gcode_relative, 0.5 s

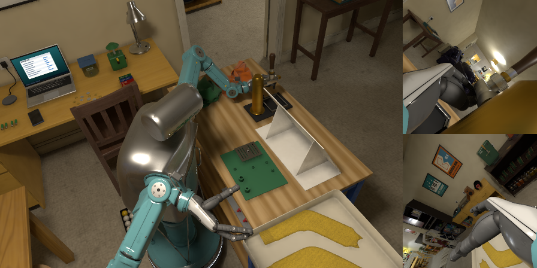R 408 -358 481, 93 37 1, 35 -89 -29, 96, tips 15 -12 123, 21 106 124, 4 106 125. L 479 561 162, 90 -41 16, -42 -91 0, 6, tips 16 -31 123, 16 -61 125, 7 -44 67. Base. Camera 461 -762 1223, -20 65 -73, 98 18 -11

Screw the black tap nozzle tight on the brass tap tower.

T2 G91 G1 X-0.3 Y0.3 Z-0.5 A-0.1 B0.5 C0.0 S9.9
T2 M100 (thumb) 0.1 13.8 3.4
T2 M100 (index) -1.8 -17.6 5.9
T2 M100 (middle) 0.0 -0.1 1.7
